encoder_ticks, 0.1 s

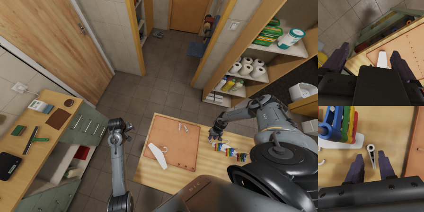R joints 33 62 -117 70 -26 12 131, 79 -501 64, -34 19 -92, 49 87 0, 33. L joints 8 -3 -19 92 -1 -100 21, 453 95 267, 0 0 -100, 0 -100 0, 94. Torso joints 772. Base. Camera 211 -30 1042, 35 -21 -91, -51 -86 0
2420,2753,720,2840,1757,2183,3535,33,2134,2015,1828,3094,2031,910,2287,94,772,0,0,2048

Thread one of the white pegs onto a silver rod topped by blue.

2387,2712,728,2783,1776,2199,3541,33,2134,2014,1828,3093,2031,910,2287,94,772,0,0,2048
